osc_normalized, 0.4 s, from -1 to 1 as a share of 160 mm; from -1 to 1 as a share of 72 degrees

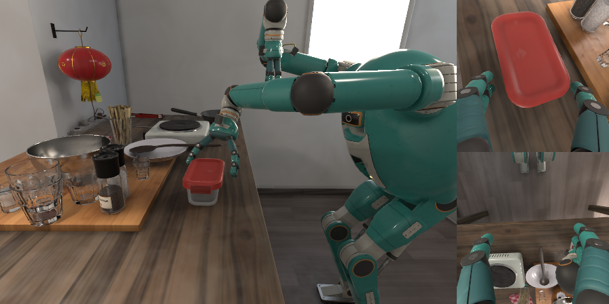R 438 -24 260, 0 0 -100, 0 100 0, 126, tips 0 -75 146, 12 74 147, -12 74 147. L 632 192 58, 31 56 -77, 91 -40 8, 126, tips 0 72 145, 12 -72 147, -12 -71 146. Camera 593 879 345, -1 -94 -34, -100 1 1

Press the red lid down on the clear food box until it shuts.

[0.000, 0.000, 0.000, 0.000, 0.000, 0.000, -1.00, 0.000, 0.000, 0.000, 0.000, 0.000, 0.000, 0.000, 0.000, 0.000, 0.011, 0.004, 0.043, -0.018, 0.008, 0.007, -1.00, 0.000, 0.000, 0.000, 0.000, 0.000, 0.000, 0.000, 0.000, 0.000]
